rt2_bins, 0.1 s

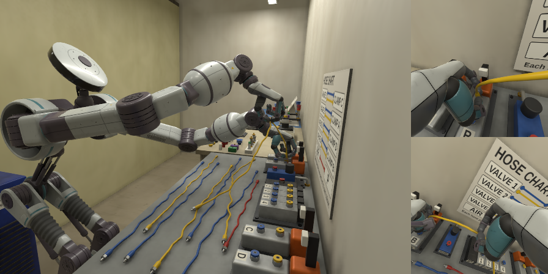R 959 150 266, 8 0 -100, 99 -9 8, 0, tips 24 47 134, 28 66 136, 9 56 78. L 1034 324 72, 26 -36 -89, -82 -57 -1, 0, tips 25 -43 132, 32 -68 136, 9 -55 79. Base. Camera 1027 -892 433, -30 93 -22, 95 32 1

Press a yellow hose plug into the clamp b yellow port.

0 128 128 128 128 128 128 255 128 128 128 128 128 128 128 128 128 128 128 130 128 128 128 255 128 128 128 128 128 128 128 128 128 128 128 128
